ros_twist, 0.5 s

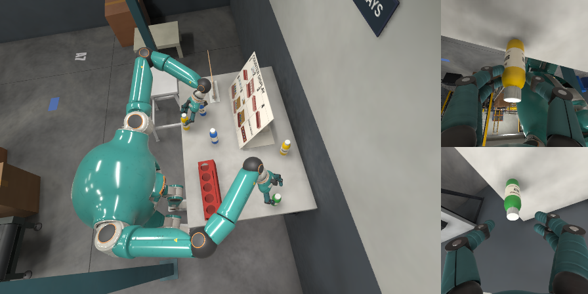R 669 -38 971, 44 -17 -88, 35 94 0, 67, tips 0 -43 146, 12 42 147, -12 42 147. L 233 386 913, -54 -25 -81, 42 -91 0, 32, tips 0 25 146, 12 -24 147, -12 -24 147. Base. Camera 516 -282 1928, -8 43 -90, 100 1 -8

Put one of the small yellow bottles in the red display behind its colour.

right_twist: {linear: {x: 0.000, y: 0.000, z: 0.000}, angular: {x: 0.00, y: 0.00, z: 0.00}}
right_gripper: {position: 0.068}
right_thumb: {thumb_x: 0.000, thumb_y: 0.000, thumb_z: 0.000}
right_index: {index_x: 0.000, index_y: 0.000, index_z: 0.000}
right_middle: {middle_x: 0.000, middle_y: 0.000, middle_z: 0.000}
left_twist: {linear: {x: 0.056, y: -0.121, z: 0.126}, angular: {x: 0.00, y: 0.00, z: 0.00}}
left_gripper: {position: 0.015}
left_thumb: {thumb_x: 0.000, thumb_y: -0.021, thumb_z: -0.010}
left_index: {index_x: 0.000, index_y: 0.016, index_z: -0.005}
left_middle: {middle_x: 0.000, middle_y: 0.019, middle_z: -0.007}
cmd_vel: {linear: {x: 0.000, y: 0.000}, angular: {z: 0.000}}
